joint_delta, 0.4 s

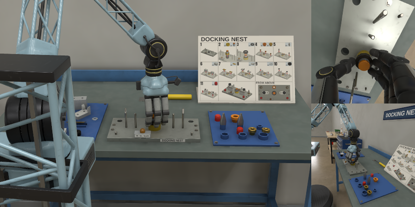R joints -13 35 -49 122 42 41 96, 538 -244 52, 0 0 -100, -94 -34 0, 44, tips 0 -32 176, 30 25 177, 0 35 179, -30 25 177. Torso joints 478. Base. Camera -911 -462 750, 91 13 -40, 14 -99 -1

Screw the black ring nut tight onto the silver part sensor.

R448542426499564537782486t500501500i500500500m500499500r500499500 B500500500
